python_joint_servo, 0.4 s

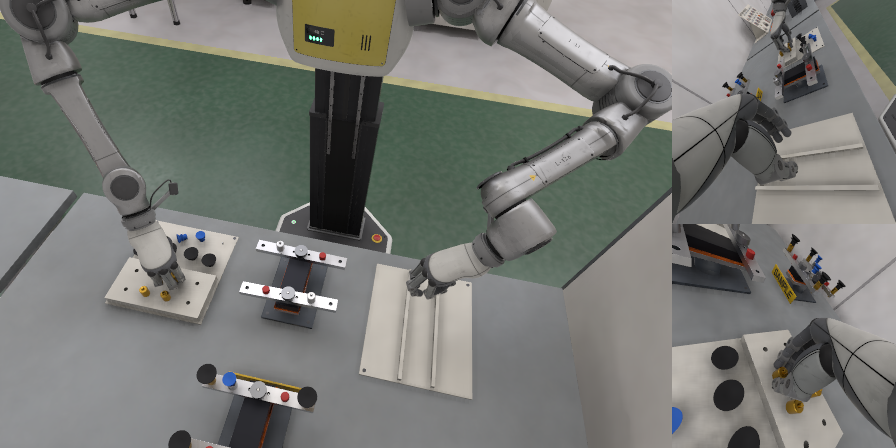R joints 65 65 -114 96 -9 -7 95, 595 -273 44, 0 0 -100, 77 64 0, 13, tips 16 34 134, 26 63 136, 7 63 136, -11 44 71. L joints 36 74 -54 117 87 -43 -27, 540 295 134, 0 0 -100, -37 93 0, 40, tips 14 -23 134, 26 -79 135, 7 -79 135, -11 -43 71. Torso joints 885. Base. Camera 968 138 860, -59 -8 -80, -20 98 5
right.servo_j([1.137, 1.126, -1.995, 1.667, -0.153, -0.124, 1.660])
right.gripper.move(0.013)
right.move_thumb(0.016, 0.034, 0.134)
right.move_index(0.026, 0.063, 0.136)
right.move_middle(0.007, 0.063, 0.136)
right.move_ring(-0.011, 0.044, 0.071)
left.servo_j([0.622, 1.284, -0.941, 2.036, 1.523, -0.755, -0.466])
left.gripper.move(0.040)
left.move_thumb(0.014, -0.023, 0.134)
left.move_index(0.026, -0.079, 0.135)
left.move_middle(0.007, -0.079, 0.135)
left.move_ring(-0.011, -0.043, 0.071)
torso.move(0.885)
base.move(0.000, 0.000, 0.000)

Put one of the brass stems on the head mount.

right.servo_j([1.145, 1.132, -2.001, 1.677, -0.151, -0.125, 1.660])
right.gripper.move(0.000)
right.move_thumb(0.017, 0.048, 0.130)
right.move_index(0.025, 0.057, 0.134)
right.move_middle(0.006, 0.056, 0.133)
right.move_ring(-0.011, 0.044, 0.068)
